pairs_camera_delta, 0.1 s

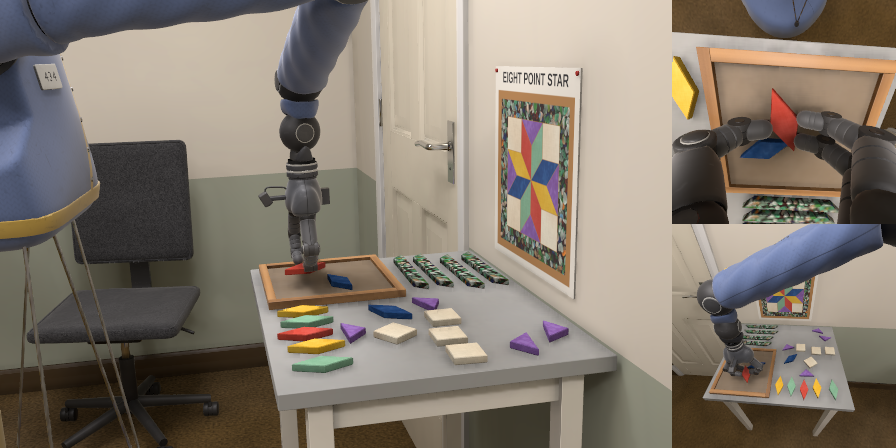R -55 83 1437, 4 97 23, -17 -22 96, 27, tips 0 -25 159, 15 24 161, -15 24 160. Base. Camera 446, -4 -97 -22

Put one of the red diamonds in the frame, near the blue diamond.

position x=+0 y=+4 z=+1 rotation rx=+0.0 ry=-0.5 rz=-0.1 grip=-15 thumb thumb_x=+0 thumb_y=+6 thumb_z=-2 index index_x=+0 index_y=-5 index_z=-2 middle middle_x=+0 middle_y=-4 middle_z=-1 | base forward=+0 left=+0 turn_left=+0.0
